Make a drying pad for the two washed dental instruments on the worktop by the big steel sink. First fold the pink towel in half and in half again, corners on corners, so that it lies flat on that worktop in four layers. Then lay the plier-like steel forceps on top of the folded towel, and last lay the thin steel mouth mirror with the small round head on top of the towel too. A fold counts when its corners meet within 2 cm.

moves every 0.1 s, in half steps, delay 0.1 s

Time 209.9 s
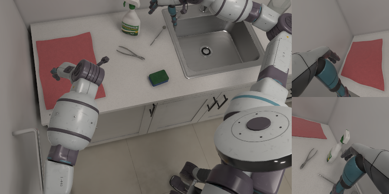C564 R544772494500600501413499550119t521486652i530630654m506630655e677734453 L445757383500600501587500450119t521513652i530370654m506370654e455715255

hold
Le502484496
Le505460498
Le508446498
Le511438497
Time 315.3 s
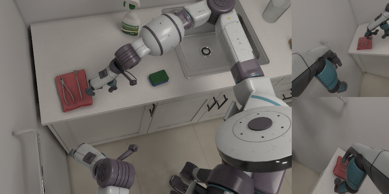C564 R473783386497600499404497471038t522518644i522599645m509554592e593712458 L473747300500600500587500450060t521482653i530402655m505402654e489705171

hold
hold
hold
hold
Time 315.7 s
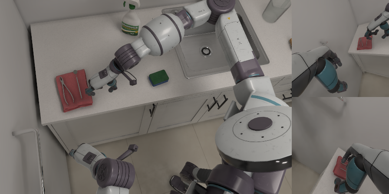C564 R473783386497600499404497471038t522518644i522599644m509554592e593712458 L473747300500600500587500450060t521482653i530402655m505402654e489705171

hold
hold
hold
hold
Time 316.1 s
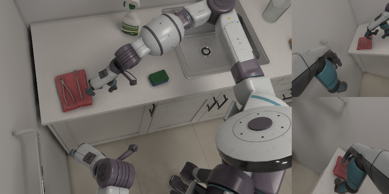C564 R473783386497600499404497471038t522518644i522599644m509554592e593712458 L473747300500600500587500450060t521482653i530402655m505402654e489705171

done
